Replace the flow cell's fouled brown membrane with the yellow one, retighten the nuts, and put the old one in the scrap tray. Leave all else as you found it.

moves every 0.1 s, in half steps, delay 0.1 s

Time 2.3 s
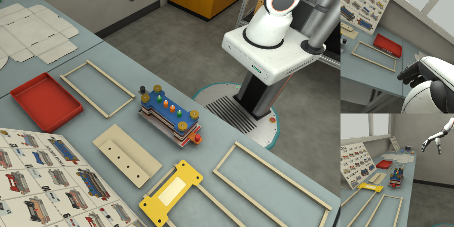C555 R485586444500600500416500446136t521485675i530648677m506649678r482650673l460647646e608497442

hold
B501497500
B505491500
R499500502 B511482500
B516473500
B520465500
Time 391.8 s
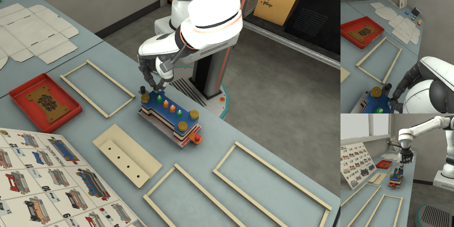C555 R494615356500600499428501569000t522560674i524586674m509564590r486561580l469559573e522524438

Ri500495499
Rt501516494i500496499
R499498502500500500500t501516494i500496499r500500499
Rt502517493i501495499l500501499
R497500503t501517493i501494498
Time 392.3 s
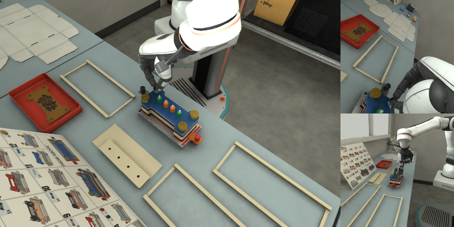C555 R494615356500600499430501571000t523562674i523587675m509563591r486560582l469558574e522524437

Rt502518493i501493498m500501499r500501499
R499498502500500500500t502519492i501492497r500501499
Rr500501498l501500499
Ri501491497m500500499
hold
R499498502
hold
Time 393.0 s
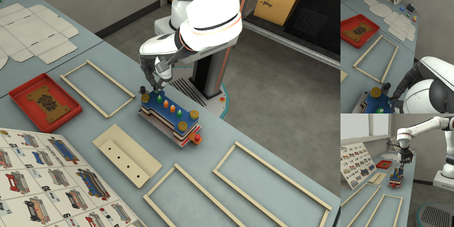C555 R494615356500600499430501571000t522564674i523588675m509564589r486561580l469559572e522524437

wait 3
R498502506t502514493i501492498m500500501r499500501l500500501
R494510509502500501500t500499498i500497500m500499507r500497504l501498503
R493514511t499482502i498504503m500498513r500499507l501498506
R494514509502502499500t499477503i498508504m500499508r500498508l501497510
Rt499476503i497511504
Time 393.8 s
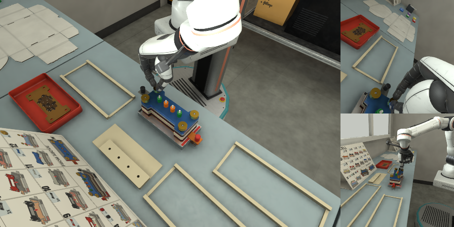C555 R494615356499600499430500571000t522559674i523584674m509562596r486559584l469557576e522524437

Rt499476503i498509502m500500503r500500503l500499505
Rt500475504i500502500m500500503r500500503l501500502
Rt500487502i500499500m500500503r500500503
Rt500503500m500500503
R499496504t500507500i500499500r500499502
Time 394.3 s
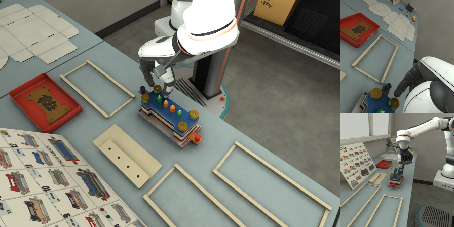C555 R493617357500600500430500572026t521531677i522595678m509562603r486558591l470555584e522525437

R499488504t500507500
R499474502t500504500
R502460499500496500500r500500501
R505452495500490500500
R510458486500474500500
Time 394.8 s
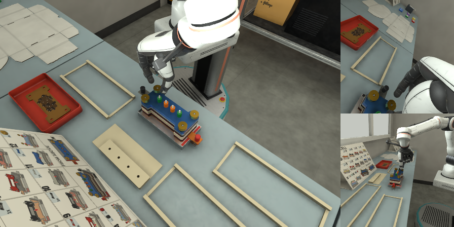C555 R494612357500600500430500571018t521539677i522594678m509562605r486557593l470555584e522524438

R516474473500450500500
R523488463499434502500
R526494457499426502500
R527496455498424499500
R527498454496422499500
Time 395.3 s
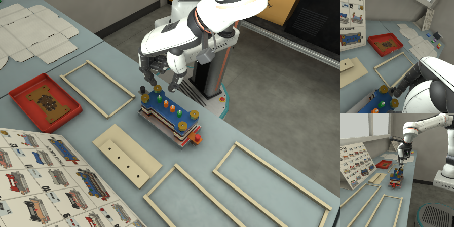C555 R498606348500600501405499530018t521539677i522594678m509562605r486557594l470555584e525520444

R527498455496422499500
R527498455496424499500
R527496455496422499500
R529498456496422499500
R529498456494424498500
